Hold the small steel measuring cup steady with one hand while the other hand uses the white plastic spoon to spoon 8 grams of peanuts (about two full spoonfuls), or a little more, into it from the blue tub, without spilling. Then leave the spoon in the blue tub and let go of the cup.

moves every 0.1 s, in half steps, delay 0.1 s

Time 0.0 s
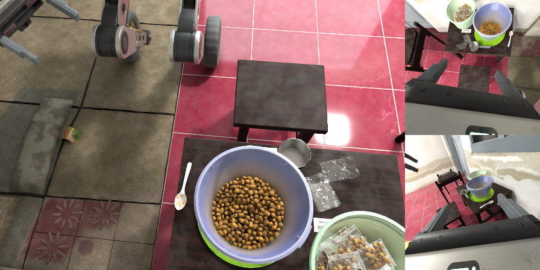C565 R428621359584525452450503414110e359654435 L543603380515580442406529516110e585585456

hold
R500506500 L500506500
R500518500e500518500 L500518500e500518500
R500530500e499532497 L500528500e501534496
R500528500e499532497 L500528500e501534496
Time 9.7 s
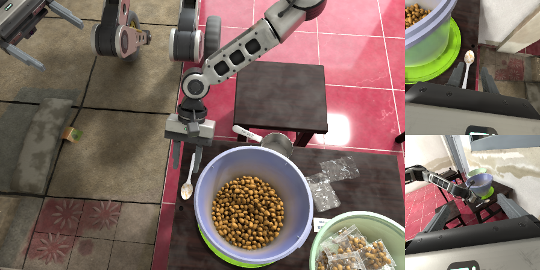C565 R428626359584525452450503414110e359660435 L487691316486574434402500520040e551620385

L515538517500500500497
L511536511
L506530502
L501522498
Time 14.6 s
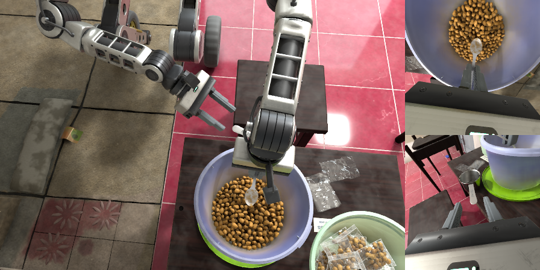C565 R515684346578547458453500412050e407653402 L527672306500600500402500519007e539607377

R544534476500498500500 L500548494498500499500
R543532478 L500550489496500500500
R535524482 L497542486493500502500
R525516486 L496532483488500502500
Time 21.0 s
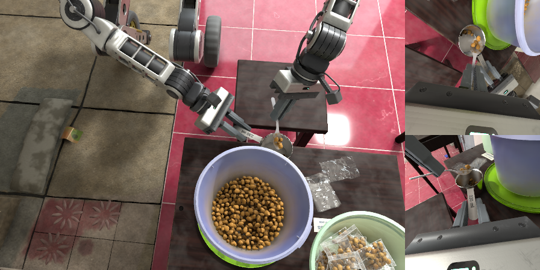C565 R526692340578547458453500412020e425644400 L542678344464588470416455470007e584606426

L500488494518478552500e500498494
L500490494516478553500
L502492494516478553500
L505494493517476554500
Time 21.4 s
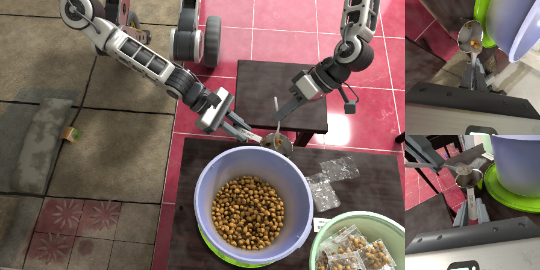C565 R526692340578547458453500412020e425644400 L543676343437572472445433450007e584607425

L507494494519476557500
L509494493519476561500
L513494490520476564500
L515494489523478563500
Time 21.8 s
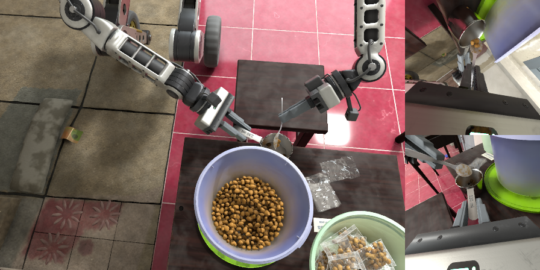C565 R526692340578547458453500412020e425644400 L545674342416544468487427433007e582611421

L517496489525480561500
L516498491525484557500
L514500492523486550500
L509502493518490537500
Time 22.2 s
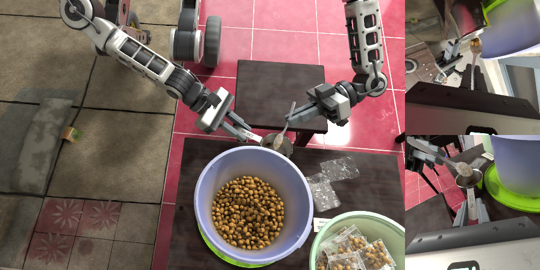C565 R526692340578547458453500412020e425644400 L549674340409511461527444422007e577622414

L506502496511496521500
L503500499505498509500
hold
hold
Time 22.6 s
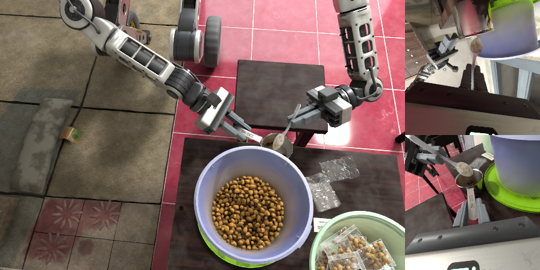C565 R526692340578547458453500412020e425644400 L550674339409501458537455419007e574627412

hold
hold
hold
hold
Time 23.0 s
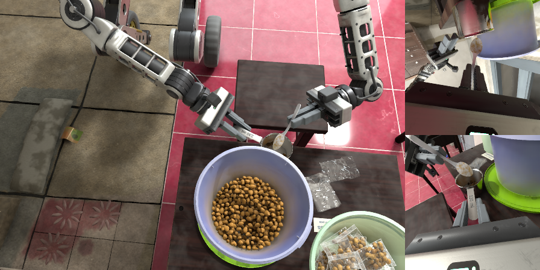C565 R526692340578547458453500412020e425644400 L550674339409501458537454419007e574627412

L500500500498500499500
L497496501495502491500
L493490502490506481500
L491476501485510466500
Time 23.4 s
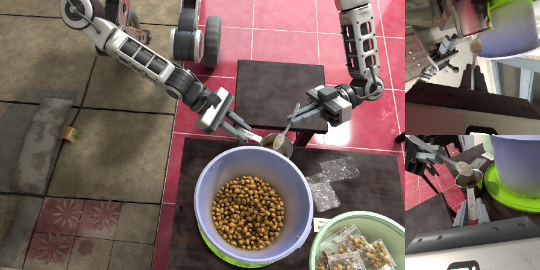C565 R526692340578547458453500412020e425644400 L549673339409504459534451420007e575626412

L491460501483514457500
L497434492488522459500e519432512
L503412482496526466500e506444496
L505400476501528470500
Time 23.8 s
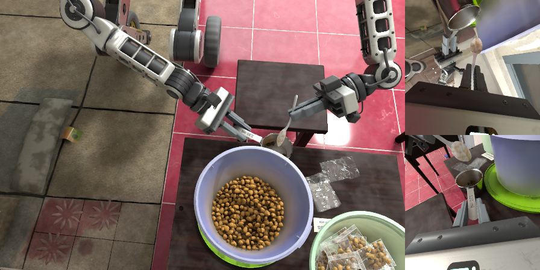C565 R526692340578547458453500412020e425644400 L548662338409527469507436423007e580614416

L500402472505528472500
L485424466504524467500
L468454462502522462500
L443492454497520452500
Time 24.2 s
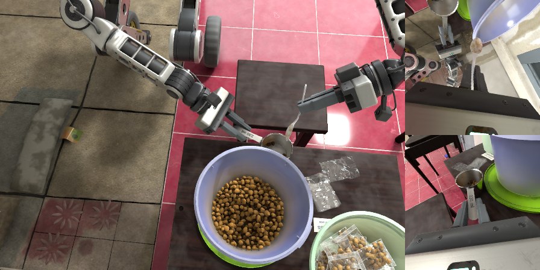C565 R526692340578547458453500412020e425644400 L546644331414549487477440423007e577606409

L422524446491518445500
L421542445490518442500
L431552447490522442500
L444560450491530441500
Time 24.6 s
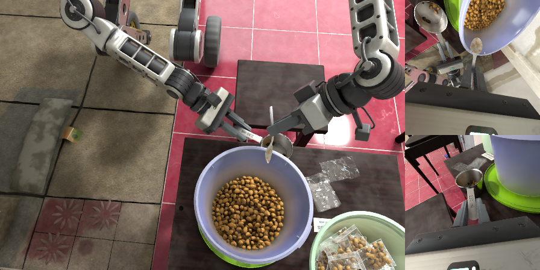C565 R526692340578547458453500412020e425644400 L531649320440580495443453432007e568600397

L457568451491534441500
L468572451493538441500e395498433
L474576456494538444500
L482574465494530455500
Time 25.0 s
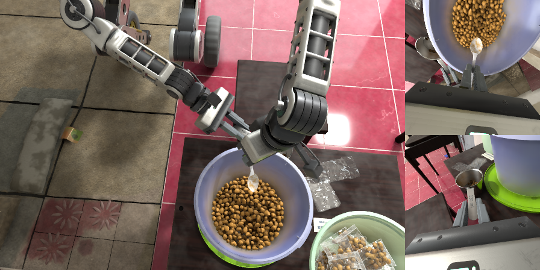C565 R526692340578547458453500412020e425644400 L521664310479598501413482454007e548598381

L488576476495520468500
L496572483497512481500
L501564487497506492500
L505548487493500495500
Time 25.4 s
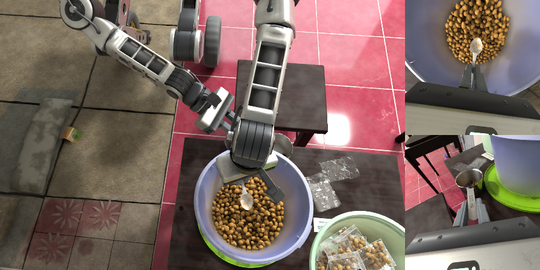C565 R526692340578547458453500412020e425644400 L519679304500600499405500467007e531605374

L507534483491500496500
L507526481489500496500
L505522481488500497500
L506518479486500497500
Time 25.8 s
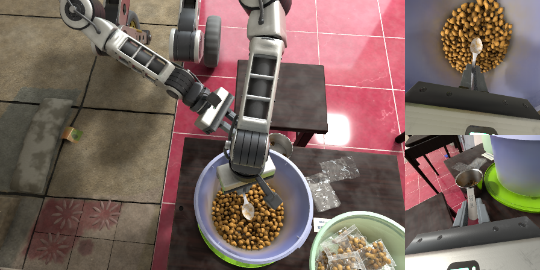C565 R526692340578547458453500412020e425644400 L520686301503600492405500467007e528611374

L509518478487500495500
L510520480487500495500
L508518480487500495500
L509516478485498494500
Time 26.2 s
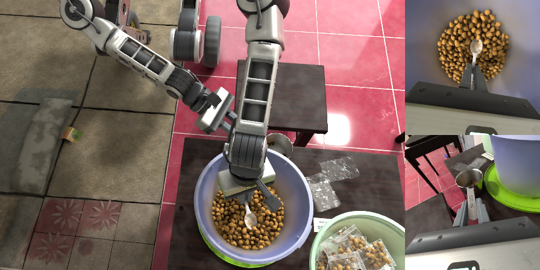C565 R526692340578547458453500412020e425644400 L522690296506598482405500468007e527613374

L508516480483500493500
L507514481483500495500
L507508483483500495500
L505498487485500494500
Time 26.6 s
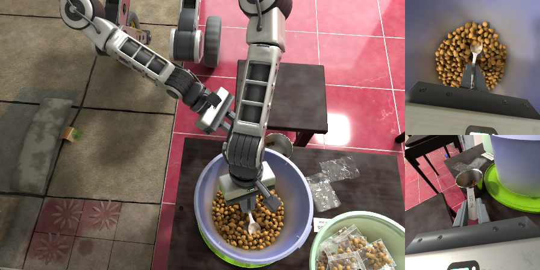C565 R526692340578547458453500412020e425644400 L524693291511595469406500467007e529614374

L504490491487500495500
L503486493489500496500
L502484494491500496500
L502480494491500496500e519486505
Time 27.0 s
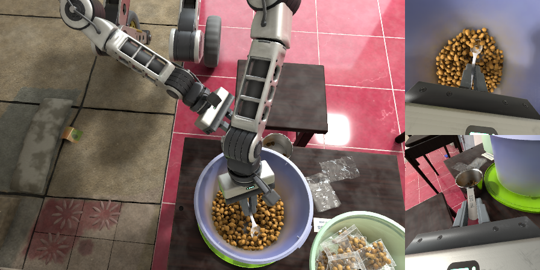C565 R526692340578547458453500412020e425644400 L524691290514591461405501468007e532611375

L501476496490500498500e524486505
L499472497488500497500e527482508
L500468500489500496500
L499466504491500496500
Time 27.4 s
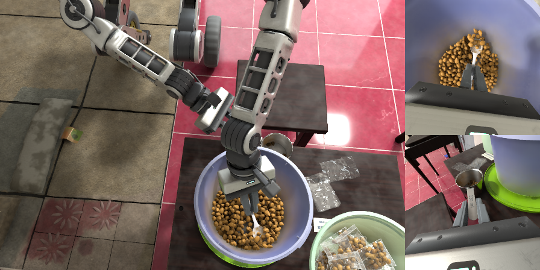C565 R526692340578547458453500412020e425644400 L525685289516587453405500467007e537607376

L499462504491500496500e525482512
L499470502493500497500
L499484502494500498500
L500492500
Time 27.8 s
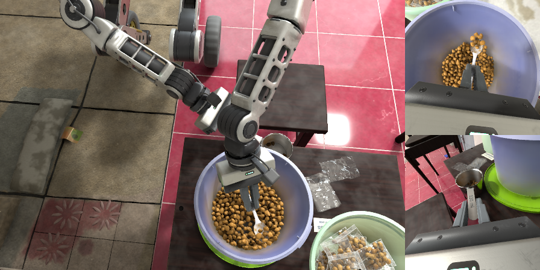C565 R526692340578547458453500412020e425644400 L524678290518583448405500467007e542603378

hold
hold
hold
hold
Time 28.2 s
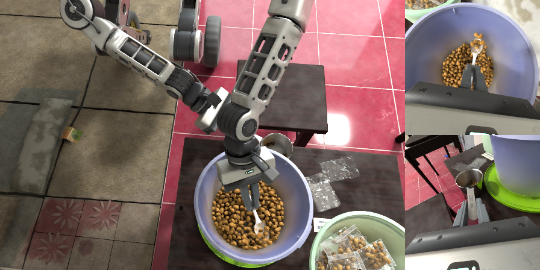C565 R526692340578547458453500412020e426644400 L525678290519583447405500467007e542602378

hold
hold
hold
hold
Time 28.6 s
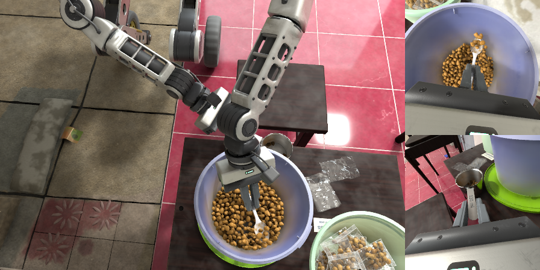C565 R526692340578547458453500412020e426644400 L524678290518583447405500467007e542602378

L500492506498500499500
L499480513496502499500
L503462520494504498500
L505450532493506495500e545470526
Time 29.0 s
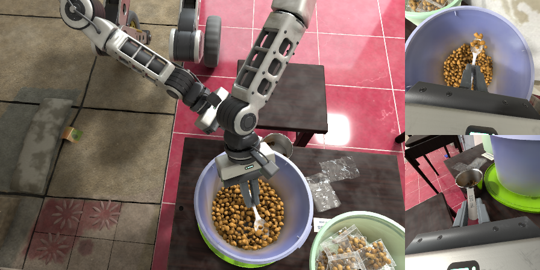C565 R526692340578547458453500412020e426644400 L524675291518582445405500469007e544600379

L505438541491508494500e555472535
L507434543490508494500e559474542
L513444550489506496500e552474542
L518464559491504496500e553484546
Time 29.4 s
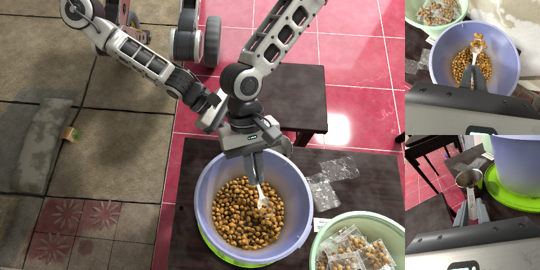C565 R526692340578547458453500412020e425644400 L526661300518576438403502474007e556594386

L527486569492500499500
L535502576493498502500
L538514579492496503500
L538518579492496503500
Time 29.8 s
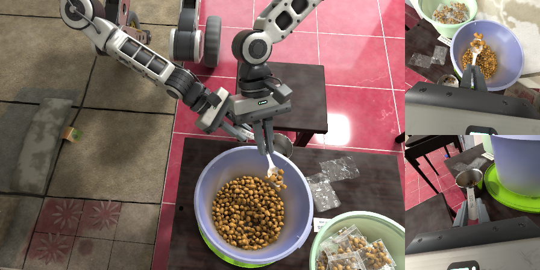C565 R526692340578547458453500412020e425644400 L532659316518572433403500474007e569593398

L538520579495496502500
L537520577497498503500
L528526565501504503500
L522534554507508503500e525526557
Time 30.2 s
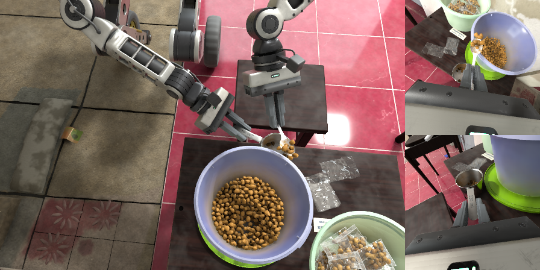C565 R526692340578547458453500412020e425644400 L540663333518570431404497472007e580599414

L515544543516514502500e516520541
L509550532522518500500e509510525
L508550524525520501500
L506550524526518504500
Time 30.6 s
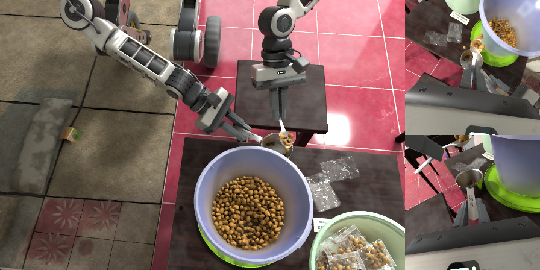C565 R526692340578547458453500412020e425644400 L543673341510578439401499483007e584603424

L503540519526514510500
L500530515526508517500
L497514507523498528500
L496498500524488537500
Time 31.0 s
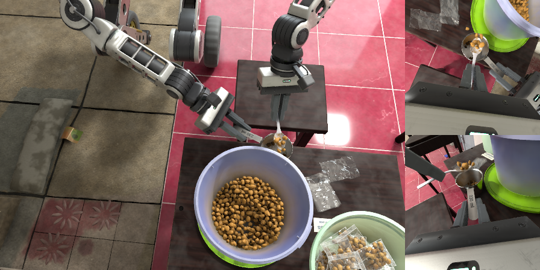C565 R526692340578547458453500412020e425645400 L544681345497589455401492491007e584603424

L494490498524482544500
L493486495521480549500
L495486496521480551500
L498486495519478550500
